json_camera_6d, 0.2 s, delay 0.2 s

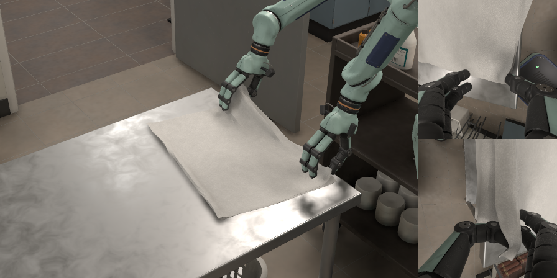R 101 -113 2240, -31 89 34, -76 -1 -65, 13, tips 0 30 120, 15 71 178, -15 58 178. L 308 79 1895, -32 89 34, 75 2 66, 70, tips 0 47 177, 15 -46 178, -15 -46 178. Camera 1191, 0 -82 -57
{"right": {"position": [0.101, -0.113, 2.240], "rotation": [0.575, 0.460, -0.677, -0.758, -0.013, -0.652], "gripper": 0.013, "thumb": [0.000, 0.030, 0.120], "index": [0.015, 0.071, 0.178], "middle": [-0.015, 0.058, 0.178]}, "left": {"position": [0.308, 0.079, 1.895], "rotation": [-0.576, -0.465, 0.672, 0.754, 0.016, 0.657], "gripper": 0.070, "thumb": [0.000, 0.047, 0.177], "index": [0.015, -0.046, 0.178], "middle": [-0.015, -0.046, 0.178]}}

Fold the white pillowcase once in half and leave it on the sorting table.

{"right": {"position": [0.101, -0.113, 2.240], "rotation": [0.575, 0.459, -0.677, -0.758, -0.013, -0.652], "gripper": 0.012, "thumb": [0.000, 0.031, 0.121], "index": [0.015, 0.071, 0.178], "middle": [-0.015, 0.058, 0.178]}, "left": {"position": [0.305, 0.076, 1.892], "rotation": [-0.576, -0.465, 0.672, 0.754, 0.016, 0.657], "gripper": 0.070, "thumb": [0.000, 0.048, 0.176], "index": [0.015, -0.046, 0.178], "middle": [-0.015, -0.046, 0.179]}}
